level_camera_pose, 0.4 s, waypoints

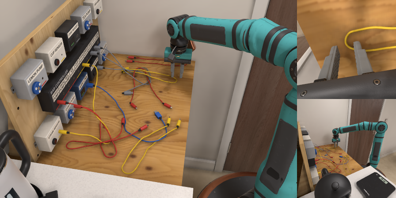R 119 703 996, 0 100 0, -98 1 18, 26. Camera 738, -1 65 76, 100 1 0
R530676499500600500402501518026

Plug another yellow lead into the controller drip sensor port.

R530681499500600500402501518026
